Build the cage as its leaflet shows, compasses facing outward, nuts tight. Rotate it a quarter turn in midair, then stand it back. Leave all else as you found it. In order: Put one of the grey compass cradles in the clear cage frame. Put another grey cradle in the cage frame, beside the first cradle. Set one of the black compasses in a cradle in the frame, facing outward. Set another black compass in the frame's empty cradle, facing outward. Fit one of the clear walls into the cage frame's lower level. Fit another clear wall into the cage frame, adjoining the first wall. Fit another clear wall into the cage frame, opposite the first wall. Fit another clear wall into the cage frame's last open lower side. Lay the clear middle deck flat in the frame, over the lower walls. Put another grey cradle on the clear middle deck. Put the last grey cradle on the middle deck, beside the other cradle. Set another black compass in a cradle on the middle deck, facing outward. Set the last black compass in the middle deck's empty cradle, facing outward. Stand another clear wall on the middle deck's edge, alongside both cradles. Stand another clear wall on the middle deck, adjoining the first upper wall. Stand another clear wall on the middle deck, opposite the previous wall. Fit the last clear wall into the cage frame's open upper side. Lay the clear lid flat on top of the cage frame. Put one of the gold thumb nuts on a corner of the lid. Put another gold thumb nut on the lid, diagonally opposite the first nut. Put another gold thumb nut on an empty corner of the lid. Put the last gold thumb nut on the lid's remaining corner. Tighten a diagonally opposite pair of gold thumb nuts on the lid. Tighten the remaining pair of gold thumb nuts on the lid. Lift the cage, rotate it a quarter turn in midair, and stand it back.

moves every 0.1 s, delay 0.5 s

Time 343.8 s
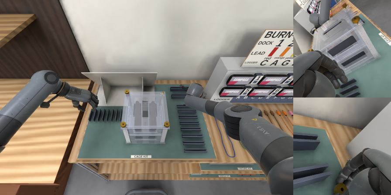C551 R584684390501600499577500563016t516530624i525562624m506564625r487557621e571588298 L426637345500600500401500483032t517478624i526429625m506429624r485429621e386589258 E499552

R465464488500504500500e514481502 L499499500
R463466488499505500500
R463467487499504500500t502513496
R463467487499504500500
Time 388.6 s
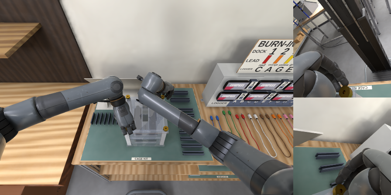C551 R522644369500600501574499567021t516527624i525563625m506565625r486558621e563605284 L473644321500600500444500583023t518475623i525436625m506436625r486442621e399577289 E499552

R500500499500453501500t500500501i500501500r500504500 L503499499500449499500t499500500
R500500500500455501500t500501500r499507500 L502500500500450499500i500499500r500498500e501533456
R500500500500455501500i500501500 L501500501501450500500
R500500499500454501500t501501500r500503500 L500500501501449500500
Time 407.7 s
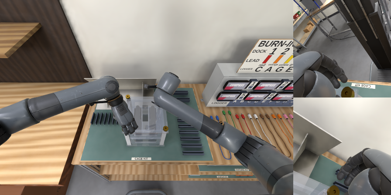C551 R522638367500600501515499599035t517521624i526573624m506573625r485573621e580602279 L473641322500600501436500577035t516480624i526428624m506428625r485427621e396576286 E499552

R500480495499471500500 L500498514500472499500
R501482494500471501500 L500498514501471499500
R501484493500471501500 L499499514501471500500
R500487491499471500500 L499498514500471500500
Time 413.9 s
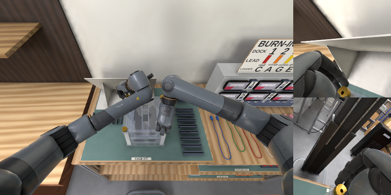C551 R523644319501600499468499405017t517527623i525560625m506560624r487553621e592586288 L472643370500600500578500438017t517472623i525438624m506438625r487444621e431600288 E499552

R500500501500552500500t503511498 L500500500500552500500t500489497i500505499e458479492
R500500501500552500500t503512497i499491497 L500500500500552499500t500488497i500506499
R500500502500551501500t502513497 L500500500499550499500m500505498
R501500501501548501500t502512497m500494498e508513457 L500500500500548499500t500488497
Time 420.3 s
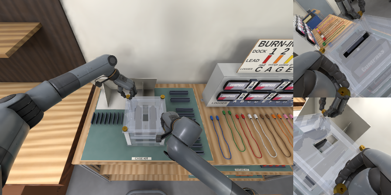C551 R521644320498600500493500600016t518530623i525562625m506563625r487555621e585614232 L473643370501600501403500524015t518470623i525440625m506436624r487444621e415575301 E499552

R501501499499494500500t500498500i500502500m500502500r500503500 L502500501500494500500t499502500i500498500m500498500r500497500
R501500500500483500500t500498500i500503500m500503500r500503500e523493501 L502500501500483500500t499502500i500498500m500497500r500497500
R500500500500470500500t500497500i500503500m500503500r500504500 L501500501500471500500t499504500i501492500m500497500r499492500
R500500499500458500500 L501500500500459500500t499504500i501492499r499490500e453507478
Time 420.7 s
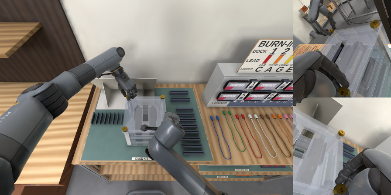C551 R521644320499600502534499594017t518529623i525562625m506563625r487555621e571619230 L473643370501600501420501561016t519470623i525439625m506436624r487444621e429572307 E499552

R499499499500450500500i500503500m500503500r500503500 L500500499500451500500t499502500i500495499
R499499499500449500500t499500500m500502499r499507500 L499500499500450500500t499499500i500500499
R499499499500451501500m500501499r499508500 L500500500501451499500i500502500
R500499500500451501500 L502501500501452499500t500499500e477517471
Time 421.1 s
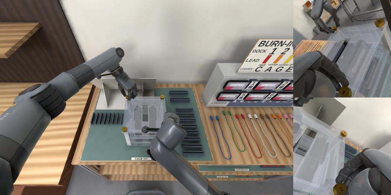C551 R521644319499600501523499597022t518527623i525565625m506566625r486558621e575618230 L473643370501600501414500551022t518473624i525437625m506433625r486441621e425573305 E499552

R501499500500452501500 L503500500501454498500e491533469
R502499500499453501500 L502499501501454499500
R501499500499453501500m500499500 L501499501501453500500
R501499501499452501500e499478544 L501500501501452500500
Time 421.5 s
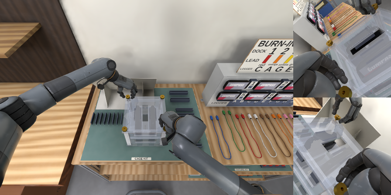C551 R521644319500600500457500590027t518525623i525568625m506569625r486563621e596608236 L473642371499600500401499487029t517476624i526430624m506431625r485432621e406576296 E499552

R501499501499449500500 L500501501501449500500
R499499500499447500500 L499500502501448501500
R499499500499448500500 L499500502500448501500
R500499500499447501500 L500500501500448501500
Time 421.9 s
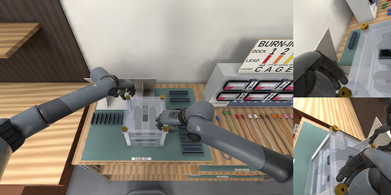C551 R522645318500600499408501539027t517525623i525569625m506569625r485569621e611590253 L473643370500600500433500425027t517475624i525432624m506431625r485431621e400586284 E499552

R500499500499449500500t500502500i500496499m500498500r500498500 L500501500500449501500t500498500i500501500m500502500r500502500
R499499500499457500500t500504500i499494499m500495500r500495500 L499500499500457501500t500495500i500504500m500505500r500505500e542503513
R499499500500467499500t500504500m500495500 L499500499500468502500t500495500m500505500
R499499500500481499500t500504500i500496500m500495500r500495500 L499500499500481502500t500495500i500504500m500505500r500505500
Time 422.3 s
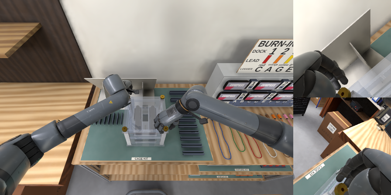C551 R523645318501600499406501466027t517525623i526569625m506568624r485569621e608584272 L473643371501600500501500400027t517475624i525432624m506431625r485431621e411599280 E499552

R499500499500493500500t500498500i500497500m500495500r500495500 Lt500501500i500504500m500505500r500505500
Ri500497501m500499500r500495500 Lt500501500i500504500m500501500r500505500
Ri500496501m500501500r500495500 Li500504500m500500499r500505500
R500500500500501499500i500495500r500495500 L500500499500501500500i500505500r500505500
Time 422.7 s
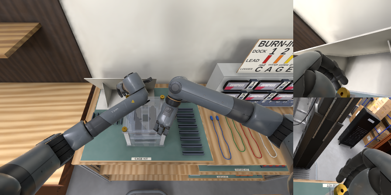C551 R523645319501600499452499412022t517527623i525565624m506566625r486567621e596583286 L473643370502600500567499426023t517473624i525433624m506433625r486433621e429604283 E499552

R500500500500510499500t500502500i500498499m500499500r500496500 L500500500500511500500t500496499i500501500m500503499r500503500
R499500500500523500500t500507499i500496498m500497499 L500501499499523500500t501492498i500503499m500504499
R499500500500536501500t500508499 L500501499499536500500t501488497i500505498m500504499
R499500500500546501500t500508498i500495498m500497498 L500501499500545500500t501486497i500506498m500504499e454493489
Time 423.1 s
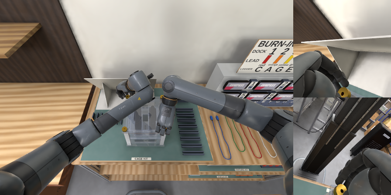C551 R523645319501600499468499405019t517526624i525561625m506562625r486560621e593583289 L472643371500600501579500438019t517473624i525438625m506437625r486440621e435604285 E499552

R499500500500550500500t501509498i500494498m500496499 L499501499500550500500i500506498
R499500500500551500500t502509498i499493498 L499501499500551500500m500505499
R499500501500551500500t502511497m500495498 L499501500500551499500t500488496
R500500501500551501500t502512497i499492498 L498501500500551499500
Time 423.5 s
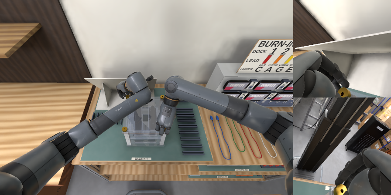C551 R523645319502600499452500412018t517527624i525560625m506563625r487555621e596583287 L473643370500600500567500426017t517472624i525439625m506437624r487444621e430604283 E499552

R500500501501551501500m500494498 L498501500500551500500
R500500501501550500500i499492497e501522456 L498501501499549500500
R501500501500548500500 L498501501499547500500
R501500501500548500500 L498501502499547499500
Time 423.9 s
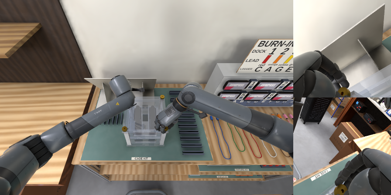C551 R522645319501600498406500466016t516528623i525559625m506563625r487555621e608584272 L473643371499600500501500400015t518470624i525440625m506437625r487444621e412599280 E499552

R501500501501549499500 L498500502499548500500
R501500501501550499500 L498500502500549500500
R502500501500552499500 L499500503500551499500
R502500500500552499500 L500500503499551499500
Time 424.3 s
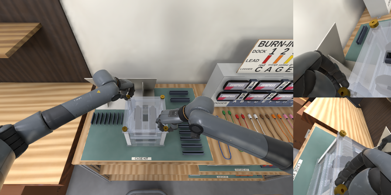C551 R521645319500600498408500540015t516529623i525559625m506563625r487555621e612589255 L473643370499600501432500426015t518471623i525440625m506438625r487444621e401586284 E499552

R502500500500546499500 L500500502499546500500
R502500500500536499500t502509498 L501500502500536501500t498489497
R502500499499523499500t501504499i500496499m500497499 L502499502500523501500t499495499i500503499m500502499
R501500498499510499500t499500500i500501500m500501500 L502499502500510501500t500501500i500501500m500501500
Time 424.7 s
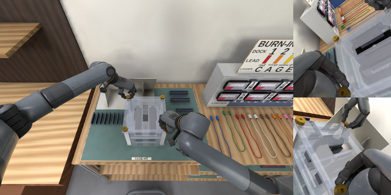C551 R521644319498600500459500591016t517529623i525560625m506563625r487555621e599606238 L473643370499600501401499489015t518470623i525440625m506438625r487444621e406578295 E499552

Rt499499500i500501500m500502500r500501500 Lt500501500i500499500m500499500r500499500
Rt499499500i500501500m500502500r500502500 Lt500502500i500499500m500498500r500498500
R501500499499492499500t500498500i500501500m500502500r500503500 L501500501500493500500t499502500i500498500m500497500r500497500
R501500499499480499500t500497500i500502500m500503500r500504500 L502500501500481500500t499503500i500497500m500497500r500496500
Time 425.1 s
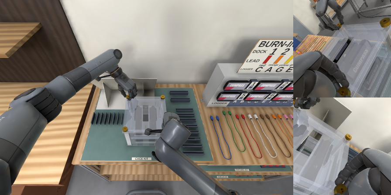C551 R521644320498600501524499597016t518529623i525560625m506563625r487555621e577618232 L473643369501600501415501552015t518470623i525439625m506438625r487444621e426574305 E499552

R501500499500467499500t500496500i501507499m500504499r499509500e540486503 L501500500500468500500t499503500i500496500m500497500r500496500
R500500499500456500500r499509500 L500500499500457500500e451510475
R499500499500451500500i500504499m500501499r499508500 L499499499500451500500m500498500r500498500
R499499499500449500500t500501500i500501500 L499500499501450499500t499499500i500498500r499493500
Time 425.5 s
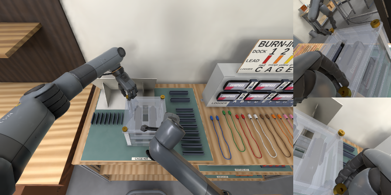C551 R521644320499600501533499594019t517528623i525563625m506565626r487556621e573619232 L473643370501600501420500560019t519472623i525437625m506436625r487443621e430573307 E499552

R500499499500450500500i500499500 L501501500501452499500r499493500
R500499500500452501500 L502500500500453499500m500500499e481517473
R501499501500453501500 L502500501501454499500
R502500500499452500500 L502500501501453499500
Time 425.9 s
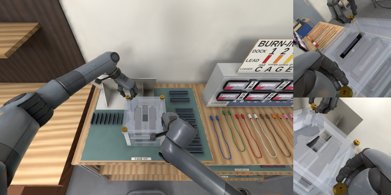C551 R521644319499600500489500599028t517524623i525569625m506569625r486564621e588613233 L473643370499600501402499520026t518476623i525433625m506433625r486439621e415577300 E499552

R502500500499450500500 L502499501501451499500e513534480
R501499501499449501500e495479544 L501500501501450500500
R501499501499448501500 L500500501501449501500
R500499499499447501500 L499500501501448501500
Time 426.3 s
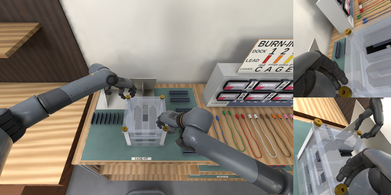C551 R521644319500600499425500566027t517525623i526569624m506569624r485569621e608597246 L473643370499600500414499449027t517475623i525432625m506432625r486432621e401581288 E499552

R500499500500447500500 L500500501501448501500
R500499500500448500500 L499501501500449501500e546512512
R500499500499450500500t500504500i500497500m500497500r500496500 L499500501500451501500t500496500i500505499m500503500r500504500
R499499500499459499500t500505500i500496500m500495500r500495500 L499500500500460501500t500495500i499506499m500504500r500505500
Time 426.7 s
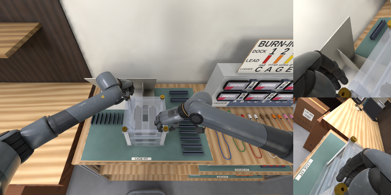C551 R522645319501600499400501499027t517525623i526569624m506569624r485569621e612582265 L473643370501600500469500405027t517475623i525431625m506432624r485431621e405594280 E499552

R499499500499470499500i500496500r500495500 L500500499500472502500t499500500i499506500m500504500r500505500
R500499500500484500500t499499500i500496500m500495500r500495500 L500499499500485502500t500501500i500504500m500504500r500505500
R499499499500495500500i500496500m500495500r500495500 Li500504500m500504500r500505500
Ri500496500m500501500r500495500 Li500505500m500499500r500505500
